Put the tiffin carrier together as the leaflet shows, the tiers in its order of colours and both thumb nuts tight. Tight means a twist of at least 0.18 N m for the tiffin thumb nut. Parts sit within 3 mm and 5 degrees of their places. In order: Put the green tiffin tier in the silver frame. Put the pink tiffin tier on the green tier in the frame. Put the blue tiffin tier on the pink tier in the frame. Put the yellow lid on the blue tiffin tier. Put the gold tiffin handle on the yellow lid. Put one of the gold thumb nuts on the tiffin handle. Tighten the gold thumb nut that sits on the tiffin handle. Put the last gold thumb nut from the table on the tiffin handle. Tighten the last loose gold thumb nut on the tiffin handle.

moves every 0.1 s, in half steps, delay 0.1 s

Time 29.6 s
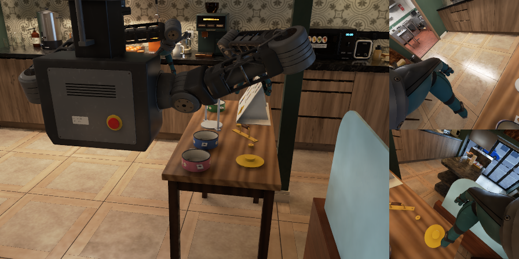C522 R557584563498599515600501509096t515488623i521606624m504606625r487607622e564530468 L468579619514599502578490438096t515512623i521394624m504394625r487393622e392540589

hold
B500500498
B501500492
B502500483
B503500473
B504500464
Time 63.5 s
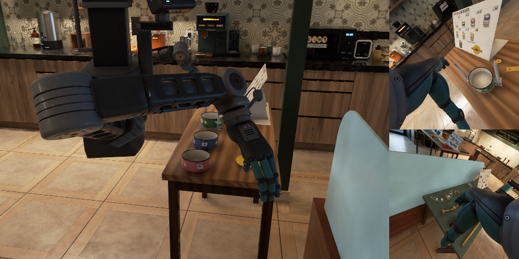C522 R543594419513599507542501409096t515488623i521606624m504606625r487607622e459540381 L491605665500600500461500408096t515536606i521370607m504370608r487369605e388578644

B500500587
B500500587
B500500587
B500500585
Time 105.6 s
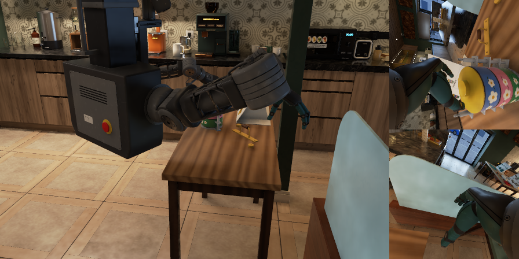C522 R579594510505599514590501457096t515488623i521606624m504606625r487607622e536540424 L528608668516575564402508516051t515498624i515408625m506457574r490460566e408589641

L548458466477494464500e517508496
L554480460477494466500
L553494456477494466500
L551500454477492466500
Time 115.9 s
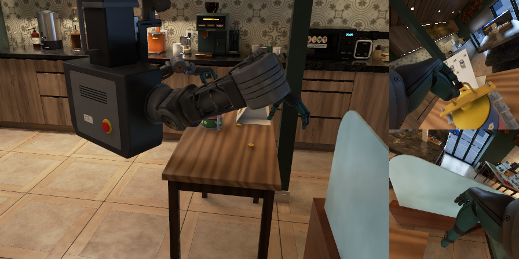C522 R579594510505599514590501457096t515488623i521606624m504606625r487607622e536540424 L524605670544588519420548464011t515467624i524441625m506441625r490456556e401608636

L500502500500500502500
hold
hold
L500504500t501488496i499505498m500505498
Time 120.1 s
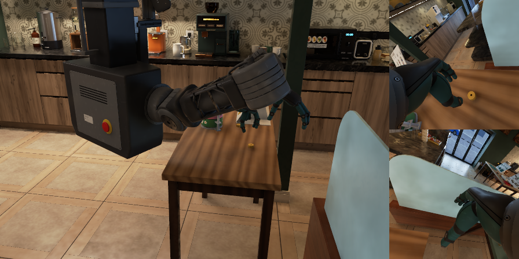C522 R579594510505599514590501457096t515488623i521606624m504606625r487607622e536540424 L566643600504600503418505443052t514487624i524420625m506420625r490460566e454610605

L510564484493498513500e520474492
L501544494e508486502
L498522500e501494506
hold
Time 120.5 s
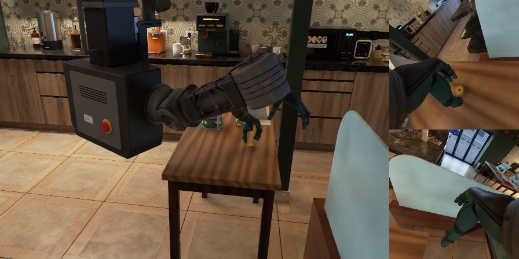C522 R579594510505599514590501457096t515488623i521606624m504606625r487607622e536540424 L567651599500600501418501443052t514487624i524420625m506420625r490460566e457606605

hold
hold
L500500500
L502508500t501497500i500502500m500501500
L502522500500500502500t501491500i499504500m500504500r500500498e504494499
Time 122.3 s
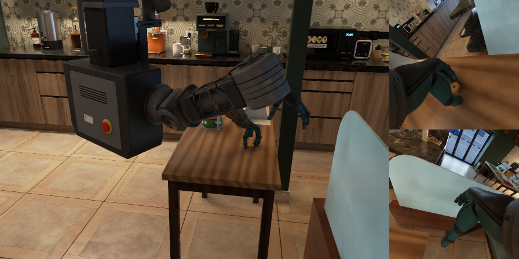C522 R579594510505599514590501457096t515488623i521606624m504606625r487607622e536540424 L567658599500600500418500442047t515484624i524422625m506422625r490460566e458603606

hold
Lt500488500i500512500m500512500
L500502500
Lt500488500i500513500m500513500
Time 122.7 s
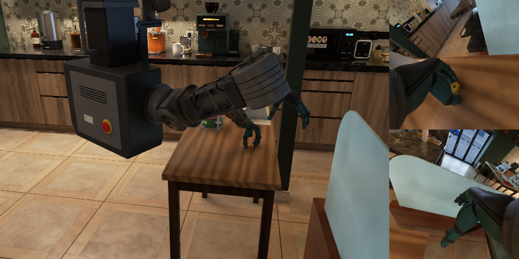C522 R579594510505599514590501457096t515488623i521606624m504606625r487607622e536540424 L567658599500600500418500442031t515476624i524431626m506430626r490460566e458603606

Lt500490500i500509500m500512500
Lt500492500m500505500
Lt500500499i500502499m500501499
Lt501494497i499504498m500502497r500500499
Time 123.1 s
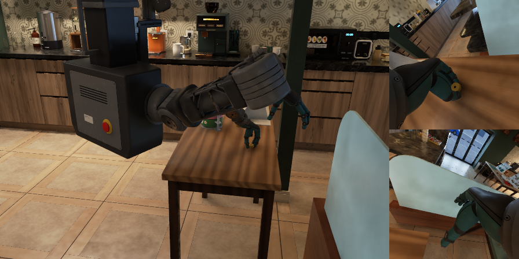C522 R579594510505599514590501457096t515488623i521606624m504606625r487607622e536540424 L567658599500600500418500442022t515473625i524436626m506436626r490460566e458603606

Lt501488496i499506497m500505497r500500497
Lt501486496i499507498m500506498
L500500500i499507498r500500497e502490502
L500490500m499506498r500500497e500480508
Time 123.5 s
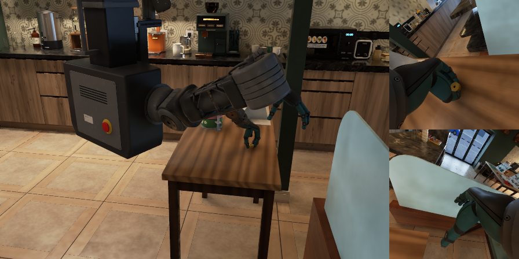C522 R579594510505599514590501457096t515488623i521606624m504606625r487607622e536540424 L567658599500600500418500442020t515471624i524436625m507436625r490460562e458602606

L498472500e501472515
L498462500r500500497
L500462502
L502474500t502488497r500499497
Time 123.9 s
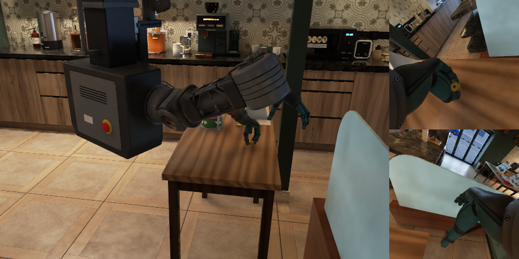C522 R579594510505599514590501457096t515488623i521606624m504606625r487607622e536540424 L567652599500600500418500442020t515471624i524437625m506436625r490460559e458598608

L502484500
hold
Li498508498r500499498
hold
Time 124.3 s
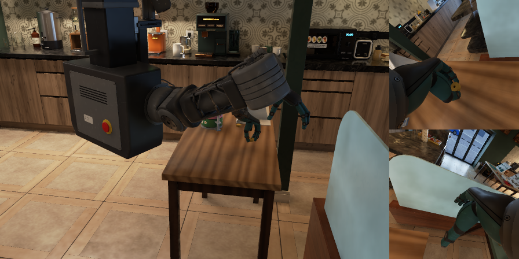C522 R579594510505599514590501457096t515488623i521606624m504606625r487607622e536540424 L567651599500600500418500442020t515472624i524437625m506437625r490458557e458597609

L500498502
L491484514500496500500
L481464529500490500500e488470528
L469440549500484500500e478448544
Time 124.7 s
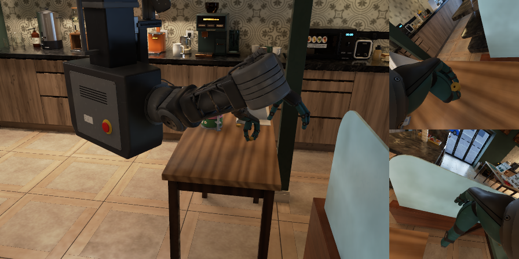C522 R579594510505599514590501457096t515488623i521606624m504606625r487607622e536540424 L565646603500600500421500439020t515472624i523437625m506437625r490458556e457595611

L462422561500478500500
L456414570500472500500
L454414570500470502500
L454416570500468502500
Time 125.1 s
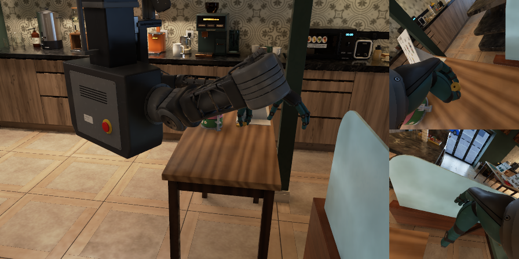C522 R579594510505599514590501457096t515488623i521606624m504606625r487607622e536540424 L557631615501600500432500427020t515472624i523437625m506437625r490458556e451586620

L455418568500468502500
L455416566500466500500e478454524
L455414566500466500500
L454412570502468502500
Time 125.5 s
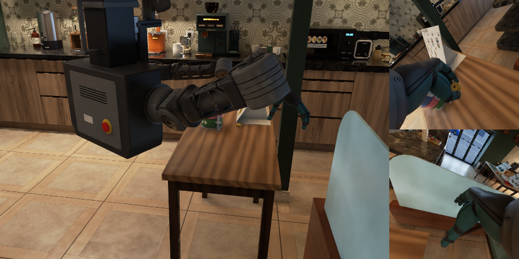C522 R579594510505599514590501457096t515488623i521606624m504606625r487607622e536540424 L547612630501600500454500411020t515472624i523437625m506437625r490458556e446578626

L453416574500470502500
L450428579500470500500
L445450582500472500500
L450488577502476502500e467492519
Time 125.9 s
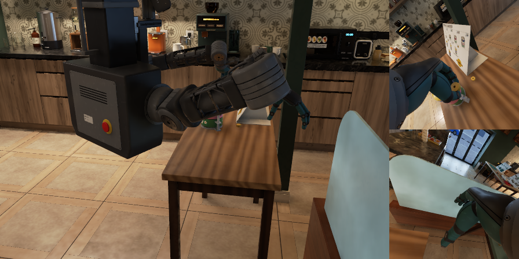C522 R579594510505599514590501457096t515488623i521606624m504606625r487607622e536540424 L536599646500600500472500404020t515472624i523437625m506437625r490458556e440572629

L461518565502480502500e472500516
L480536537500488500500t500488497r500499500
L493538513500494500500
L502526500
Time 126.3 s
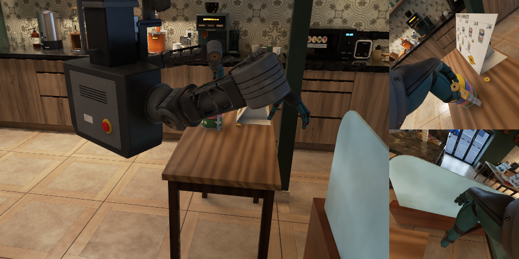C522 R579594510505599514590501457096t515488623i521606624m504606625r487607622e536540424 L533606653500600500480500402020t514472624i523437625m505437625r490457556e437573632

hold
hold
hold
hold
L499502496
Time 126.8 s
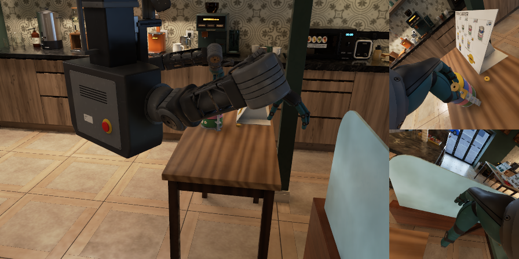C522 R579594510505599514590501457096t515488623i521606624m504606625r487607622e536540424 L533606653500600500480500402020t514472624i523437625m505437625r490457556e437574632

L497506493
L497512495
L498516498
hold
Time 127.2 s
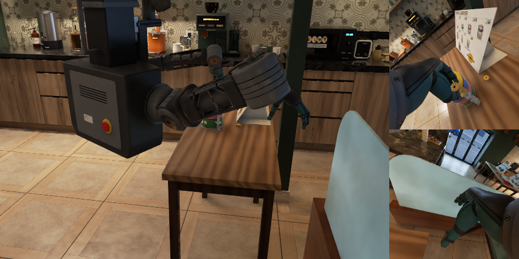C522 R579594510505599514590501457096t515488623i521606624m504606625r487607622e536540424 L532608652500600500480500402020t514472624i523437625m505437625r490457556e436575632

hold
hold
L502508502
L502518502t502487497
L500522502
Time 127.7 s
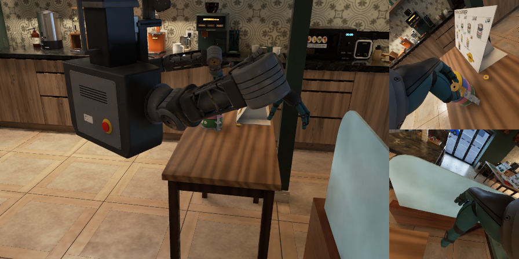C522 R579594510505599514590501457096t515488623i521606624m504606625r487607622e536540424 L533610653500600500480500402020t514472624i523437625m505437625r490457556e436576632

L498516500
L498508502
hold
hold
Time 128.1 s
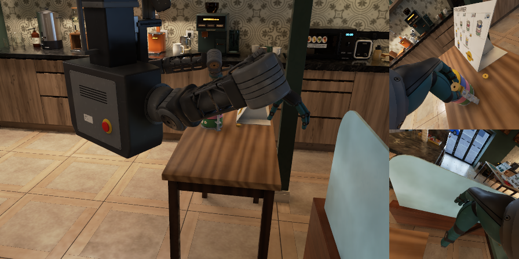C522 R579594510505599514590501457096t515488623i521606624m504606625r487607622e536540424 L532613652500600500480500402020t515472624i523437625m505437625r490457556e436577632

L500502502502506500500
L500504500502520500500m501504499
L498506500500554500500
L498506500498590502500e432512532
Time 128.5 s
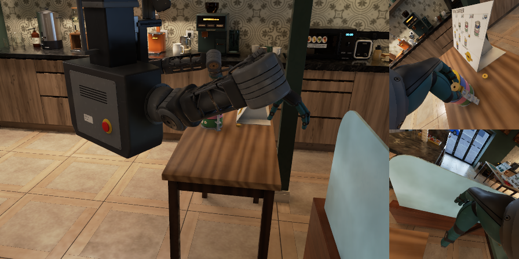C522 R579594510505599514590501457096t515488623i521606624m504606625r487607622e536540424 L532613652500600501471501404020t515472624i523437625m506437625r490457556e432578634

L498506498498610502500
L498504498500614500500e438514523
L497504497498608500500e456508515
L498504500498602500500
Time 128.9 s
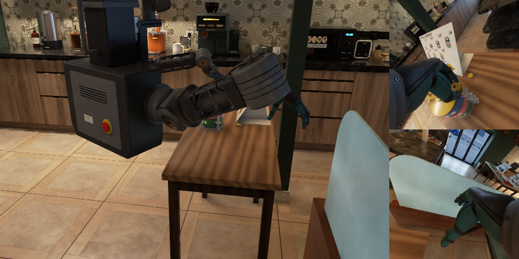C522 R579594510505599514590501457096t515488623i521606624m504606625r487607622e536540424 L532613652499600501410500457020t516471624i524436626m506436625r490457556e421580639

L498506500498598500500
L500506498498598500500
L500506498498598500500
L500506498498594500500
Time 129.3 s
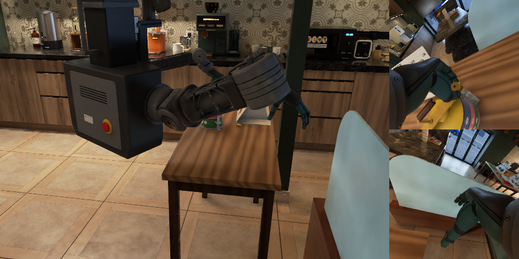C522 R579594510505599514590501457096t515488623i521606624m504606625r487607622e536540424 L532613653500600500401500514020t516471624i524436626m506436625r490457556e425583637

L500504498498588500500
L500504498500572500500e578468462
L501504496500542500500
L500504498500516500500
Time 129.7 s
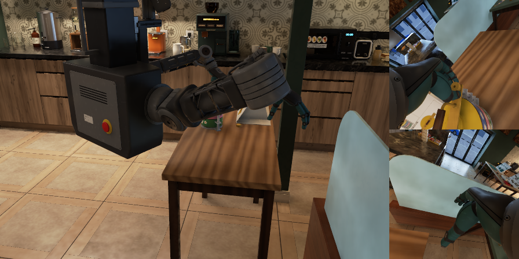C522 R579594510505599514590501457096t515488623i521606624m504606625r487607622e536540424 L532613653500600500424500565020t516471624i524436626m506436625r490457556e439578631

hold
hold
L498500498500494500500t500490497i499507498
L498498498500484500500t500496499i500503499m500502499
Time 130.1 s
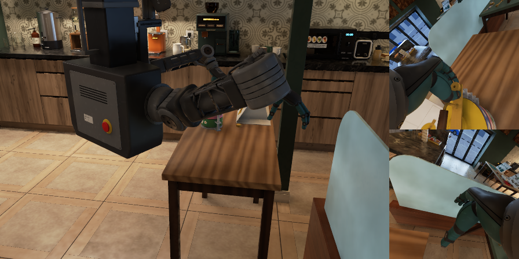C522 R579594510505599514590501457096t515488623i521606624m504606625r487607622e536540424 L532613653500600500424501565020t516471624i524436626m506436625r490457556e439578631

L496498499500456502500t500501500i500499500m500499500
L496498499500428502500t501503500i500497500m500497500
L496500499500410500500t501504500i499495500m500496500e414506539
L498500500500406498500t501506500i499493500m500495500r500501504
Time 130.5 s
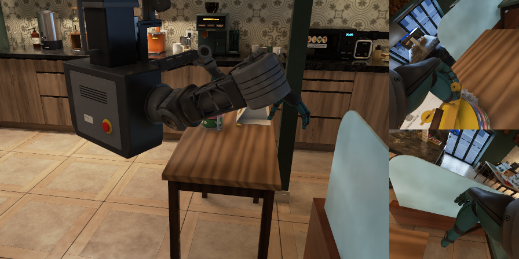C522 R579594510505599514590501457096t515488623i521606624m504606625r487607622e536540424 L532613652499600500404499527026t516474624i524433626m507432626r490457556e426581637

L500500500500406498500t500503500m500495499r500501505
L501500496500408498500i500497500r500501505e476492509
L501500496500408498500i501500500m500499500r500501505e498514500
L502500498500402500500m500501500r500501505
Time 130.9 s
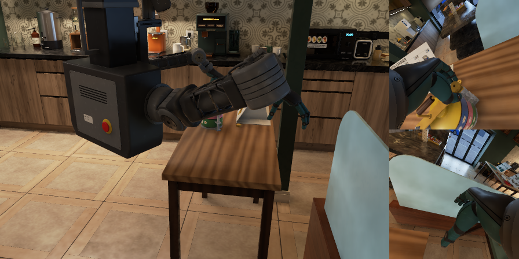C522 R579594510505599514590501457096t515488623i521606624m504606625r487607622e536540424 L531613652500600500407500464034t516477624i523428626m507428625r490458562e420580639

L502500498500392500500r500501504
L504496499502386500500t499500500m500501500
L504500499502384500500
L502500498502406500500e569480466
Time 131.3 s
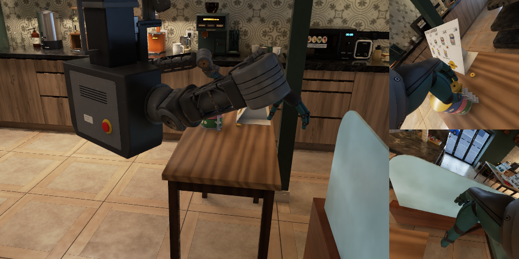C522 R579594510505599514590501457096t515488623i521606624m504606625r487607622e536540424 L532613652500600500449500414033t515477624i524429626m507429625r490459565e431579635

L500500500502450500500r500500501
hold
L500500500500498502500
hold
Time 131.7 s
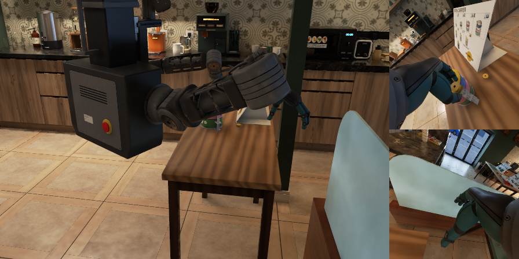C522 R579594510505599514590501457096t515488623i521606624m504606625r487607622e536540424 L532613652500600501479501402033t515477624i524429626m507429625r490459566e436577632

hold
L499504504500502500500t500495500i500507500m500506500
L499506504500504500500t500489500i500512500m500511500
L501504504500506500500t500492500i500506500m500508500
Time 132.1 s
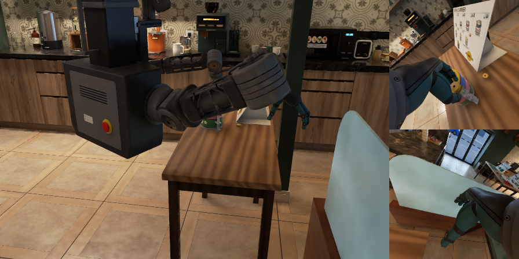C522 R579594510505599514590501457096t515488623i521606624m504606625r487607622e536540424 L532613652500600501478501402024t515473624i524434626m507434625r490459566e436577632

L502500500500506500500t500496499i499502499m500501499r500500499
L502500500500506500500t501492497i499502498m500500498r500500497
L502500500500516500500t501493498
L500500500500552500500t501492498i499504499m500503499r500500497
